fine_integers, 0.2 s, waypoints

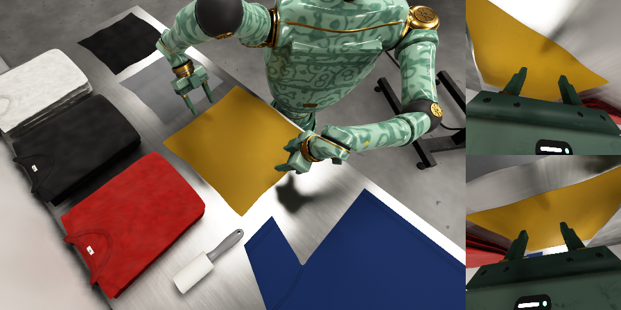R 250 -418 77, 38 37 -85, -68 74 1, 65. L 452 -155 76, -25 -37 -90, 90 -44 -7, 64. Camera 773 -309 727, -45 0 -89, -1 100 0
24995,-41808,7688,-9410,24341,2861,6499,45208,-15470,7620,24382,15508,-6195,6400

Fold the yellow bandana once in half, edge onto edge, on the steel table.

24481,-41543,7323,-9766,23933,3010,6099,45466,-16482,7253,25370,13465,-6501,6100
